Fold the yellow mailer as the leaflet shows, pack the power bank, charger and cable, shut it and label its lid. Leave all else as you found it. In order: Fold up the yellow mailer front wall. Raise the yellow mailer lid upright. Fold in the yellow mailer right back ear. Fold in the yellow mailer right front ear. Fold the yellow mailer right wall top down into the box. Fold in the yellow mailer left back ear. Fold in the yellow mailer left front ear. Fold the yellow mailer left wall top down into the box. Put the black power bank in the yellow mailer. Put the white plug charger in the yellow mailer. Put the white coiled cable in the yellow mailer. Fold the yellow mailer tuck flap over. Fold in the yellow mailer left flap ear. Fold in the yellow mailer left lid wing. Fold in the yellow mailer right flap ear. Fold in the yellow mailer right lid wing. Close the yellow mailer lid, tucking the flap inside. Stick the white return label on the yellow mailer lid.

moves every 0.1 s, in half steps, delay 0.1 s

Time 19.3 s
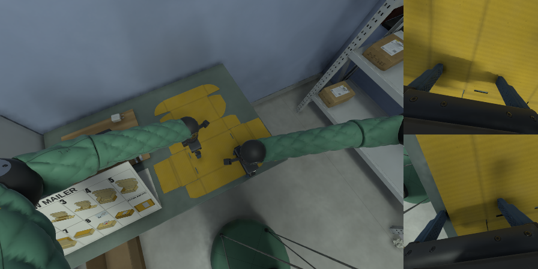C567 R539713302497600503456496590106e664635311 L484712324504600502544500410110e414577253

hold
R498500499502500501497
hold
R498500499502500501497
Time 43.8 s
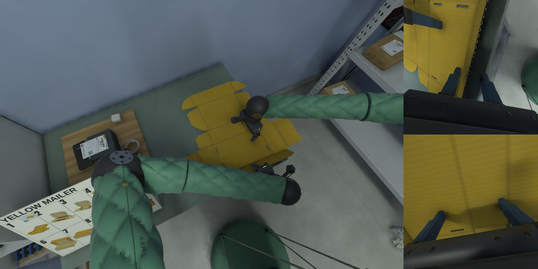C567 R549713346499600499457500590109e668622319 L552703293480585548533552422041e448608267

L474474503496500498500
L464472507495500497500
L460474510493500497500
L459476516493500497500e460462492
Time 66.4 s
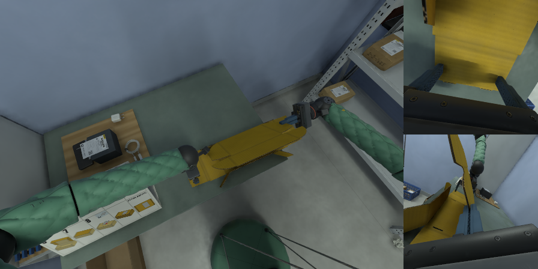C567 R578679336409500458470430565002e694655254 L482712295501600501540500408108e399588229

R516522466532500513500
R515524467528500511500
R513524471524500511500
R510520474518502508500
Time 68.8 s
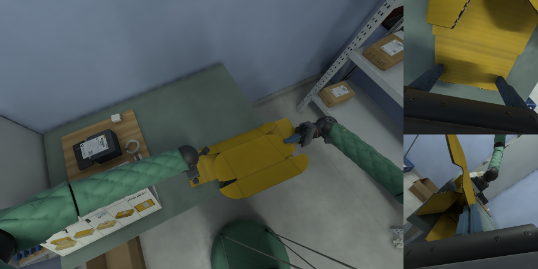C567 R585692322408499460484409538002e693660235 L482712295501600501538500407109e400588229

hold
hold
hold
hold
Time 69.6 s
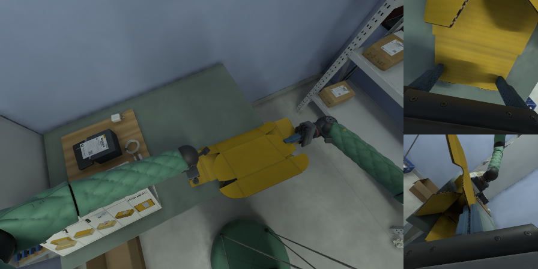C567 R584691322408499460484409539002e693660236 L482712295501600501538500407109e400588229

R494476513493498497500
R492474516493498497500
R491472520491498496500
R488470525489500495500
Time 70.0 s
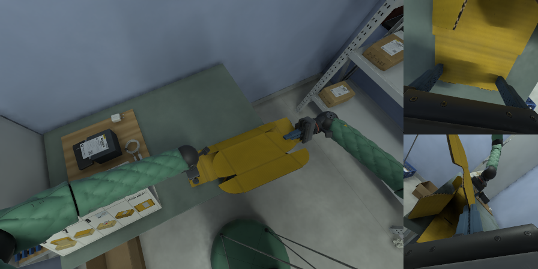C567 R583687325409500459480412544002e694658239 L482712295501600501538500408109e399588229

R487470529485500495500
R487470532481500493500
R487470532479502493500
R490474526482502492500
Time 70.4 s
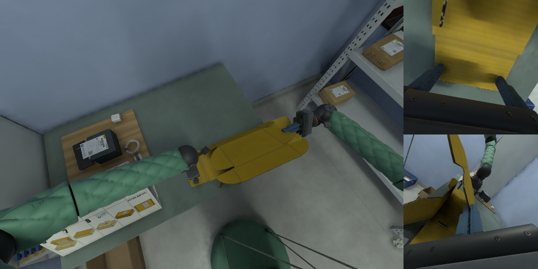C567 R580682331409500458475420554002e694657246 L482712295501600501540500408109e399588229

R491482520487502494500
R496488514493502497500
R498490508496502498500
hold
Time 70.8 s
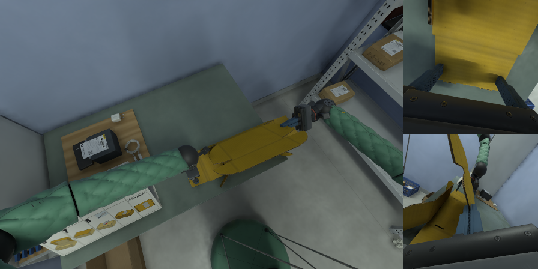C567 R579679335409500458471427562002e694656251 L482712295501600501540500408109e399588229

R499496502
hold
hold
L495510496503502499494
R499500502 L495500496506502496480
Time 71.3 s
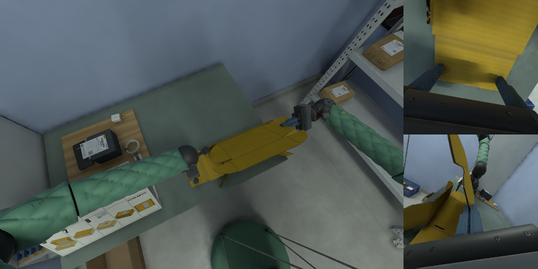C567 R579679335409500458471428563002e694655251 L482712295501600501540500408109e399588229

R500502500 L496488498509502495500e492492490
R500502500 L498476504512504492469
L507466510517504488500
L508464512520504485491
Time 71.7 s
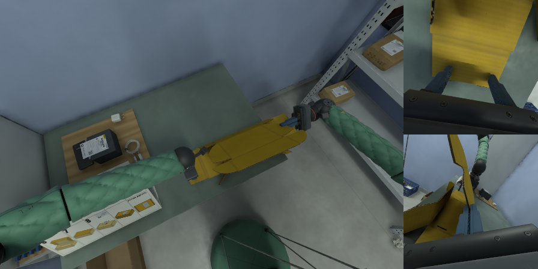C567 R579680336409500458472427562002e693656251 L482709296507599507538504408075e397586226

L512468517521504483500
L513474519523506480491
L516476523525506479500
L514478526525504479491
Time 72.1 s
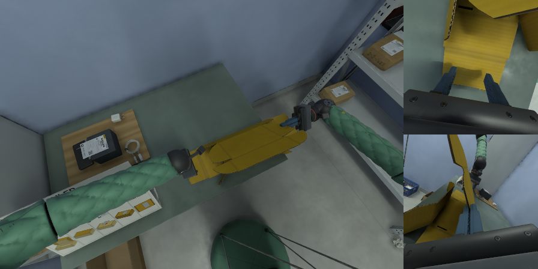C567 R579680335409500458472427562002e693655251 L484703300520595523536514408057e393586217

L519480526524504478500
L520480529525504479491
L520482527525506479500
L520484527526506477491
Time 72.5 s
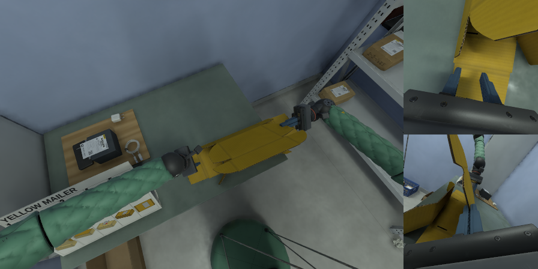C567 R579680336409500458472427562002e693655251 L489699306535586538536525410039e391589210

L519486526525504479500
L519490526523504480500
L517502525515502487500
L520512524507500494500
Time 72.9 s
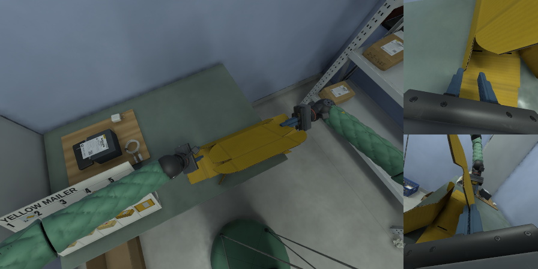C567 R579680335409500458472427562002e693655251 L492697313548572550538534414030e391594206

R501498498 L519518520
L518518517
L516516514
L509514509
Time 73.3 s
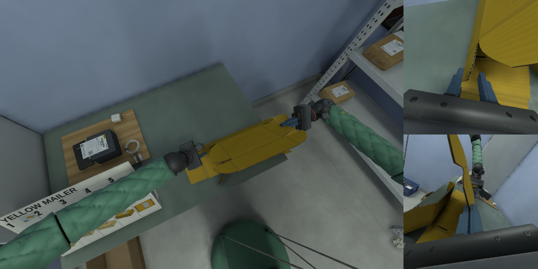C567 R579680336409500458472427562002e693655251 L496701318549571551538535414030e394599209

L505506503
hold
hold
hold
hold
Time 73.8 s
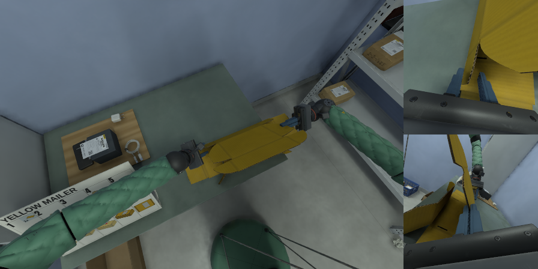C567 R579680336409500458472427562002e693655251 L497702319549571551538535415030e396601211

hold
R499498497
hold
R499498497
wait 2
L501498498508502506491
L501498503514502513482
L503500503517502517500
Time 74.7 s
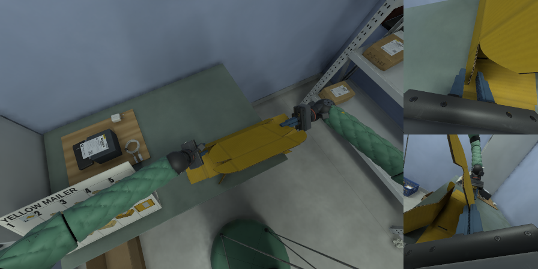C567 R579680336409500458472427562002e693655251 L497703319547571553536539416013e396602209

L502496505515502516500
L500498500509500509500
hold
L499498497502500501500
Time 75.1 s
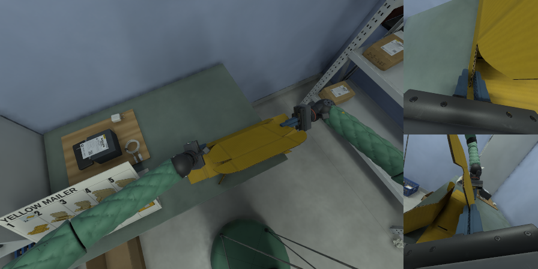C567 R579680335409500458472427562002e693656251 L498702320541570559532549419012e398610204

L499498497502500501488
hold
hold
hold
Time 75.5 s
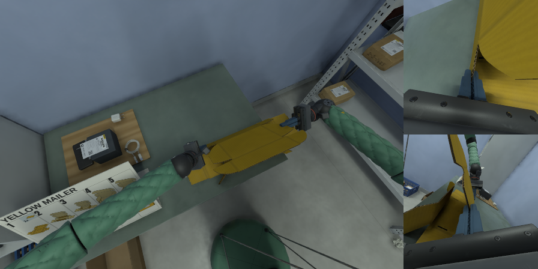C567 R579680336409500458472427562002e693656251 L498703320541570559532550419002e398611203

hold
L500496500498508504500
L499494502497514507500
L499492506495520511500
L499492506492524512500e499408597
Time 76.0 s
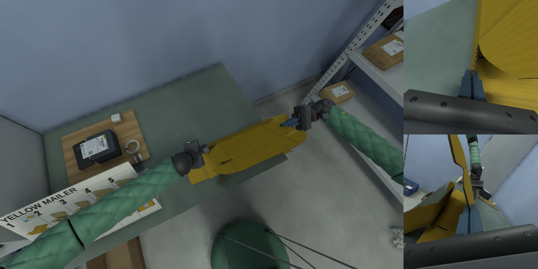C567 R579680335409500458472427562002e693655251 L498702321542571556526550417002e397607208

L500490509493526515500
L503492508493528515500e520386619
L503492508493530515500
L501490507492530516500
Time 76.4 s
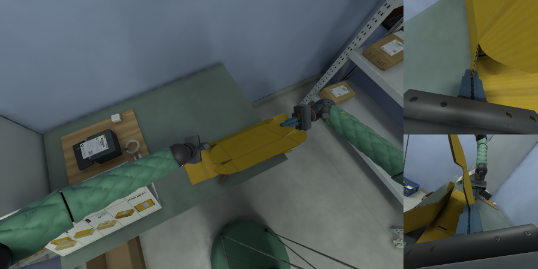C567 R579680336409500458471427562002e693655251 L498701323544577545506548412002e398588226

L501490507492528516500e555384620
L500490509493526515500e559402605
L504492506493524515500e562420590
L504492506493524515500e552446568
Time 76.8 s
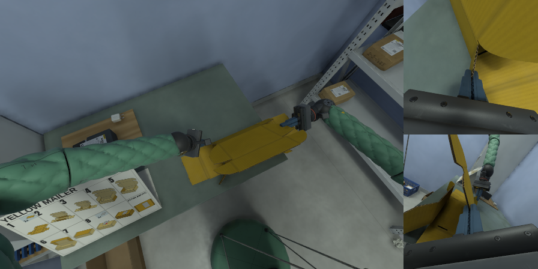C567 R579681336409500458471427562002e694656251 L497700325544584532483543411002e406566247

L505494504494524513500e534482540
R497498497 L505496503494524513500e517514517
L506492505496524514500e504534500
L506494505494526513500e501546494
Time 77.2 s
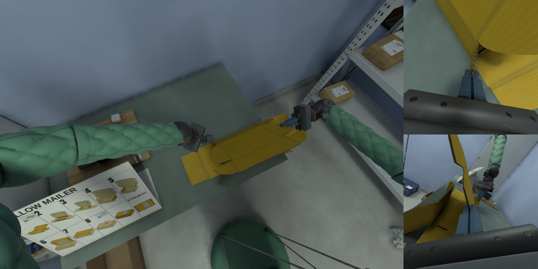C567 R579680336409500458471427562002e694655251 L498699327540589521464537414002e412558255

L506492505494526513500e505544498
L508494506493528515500e513542506
L507494508493528515500
L508496506493528515500
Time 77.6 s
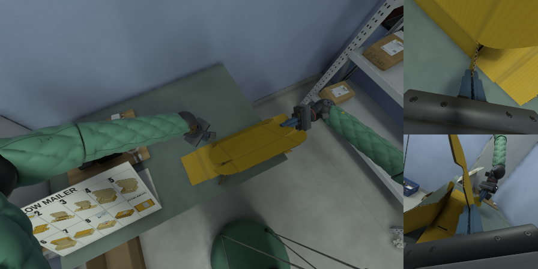C567 R579680335409500458471427562002e694656251 L499698329534594509443528422002e413565255

L509494509495530515500
L512494508495530515500e535516529
L512494508494532517500e536528528
L511496505492532516500
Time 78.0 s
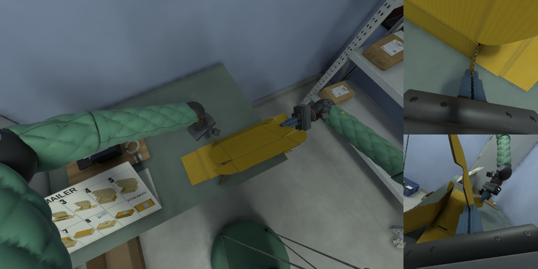C567 R579680336409500458471427562002e694656251 L501697332523597498425517436002e419565262

L511498505492532516500
L513496506492532516500
L514498504495530515500
L512498503496528514500
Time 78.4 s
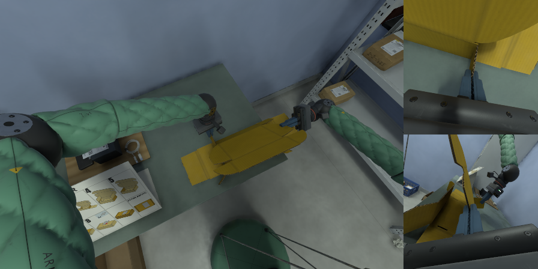C567 R579680336409500458471427562002e694656251 L504697333509599488411503455002e427565269

R497496497502502501500 L511498501494526513500
L509498500495522511500e536516521
L505498498497512505500
hold
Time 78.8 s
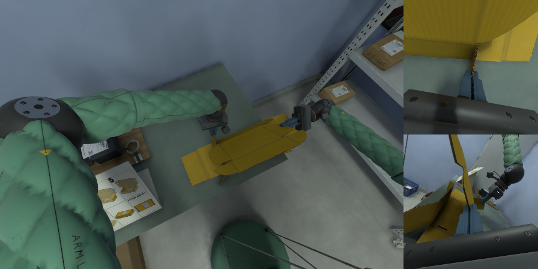C567 R579680335409500459472427563002e693656251 L507697334497599483404492473002e435565275

hold
hold
hold
hold
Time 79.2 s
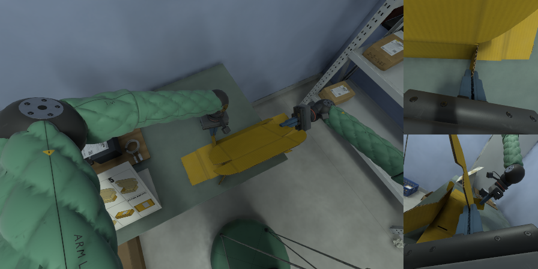C567 R579680335409500459472427562002e693655251 L507697334496598483404492474002e435565275

hold
hold
hold
L498496495502494496500
L494496495503486493515
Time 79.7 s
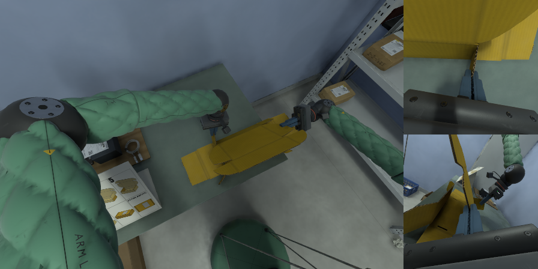C567 R579680335409500459472427562002e693655250 L507697334496599483404492474002e435565275

L490496493505478489510
L486496491507474485515
L487498490508470484500
L485500489508468484518
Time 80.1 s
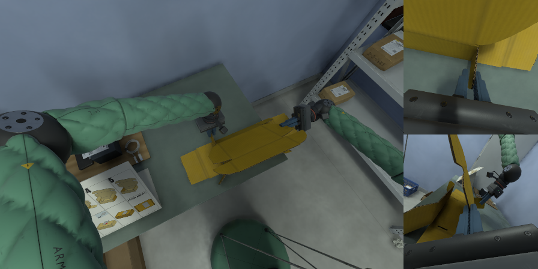C567 R579680335409500459472427562002e693655250 L505697333507599488409501458012e429567269

L485498491508468484500e461522464
L485494491508468482500
L485488489508468482500
L483480485507468481500e459510455
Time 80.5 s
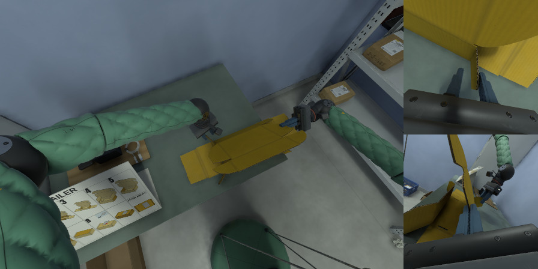C567 R579680336409500459472427562002e694656250 L502697332521598497423515438030e418570260

L480472486507468481500
L478464485508468484500
L473458478507468485500
R500496500498500499500 L471454478507472485500
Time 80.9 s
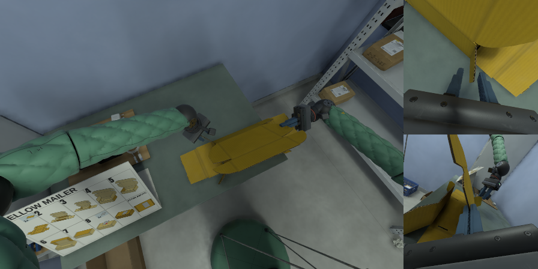C567 R579680335409500459472427562002e693655250 L497691329533594508442527423030e408569249

R499496502493498497500 L473468483503480493500
R497494507487498494500 L476486489498484499500
R492488516478498490500 L476496491494484504500e496492498
R488480525473500487500 L467500489493480506500
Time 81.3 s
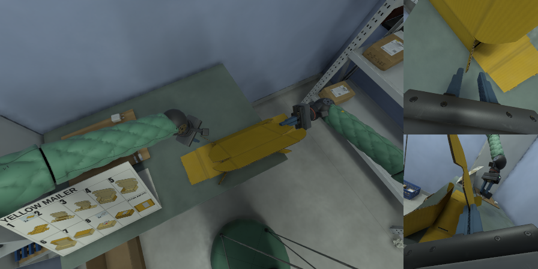C567 R578680337409500458469433567002e693655252 L492686326535593515456530415030e400566240

R484476530471500487500 L460498486492476507500
R483478532471500487500 L457498484492474507500
R483482532471500487500 L457496484492474507500e495488496
R484486534471502487500 L460496481492474507500
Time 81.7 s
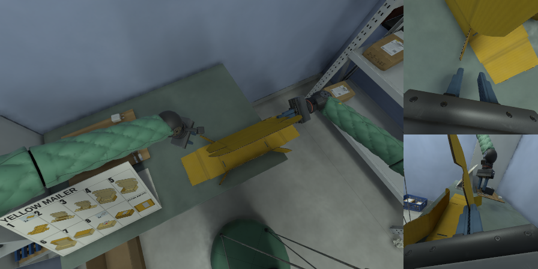C567 R575676344410499457463452580002e693653260 L483686324527595515471523407030e398563237

R484488534471502487500 L465496481491474509500
R485490533471500487500 L468498479490474508500
R484492530474500486500 L473496478490472507500
R485494528475500486500 L474498475492472507503
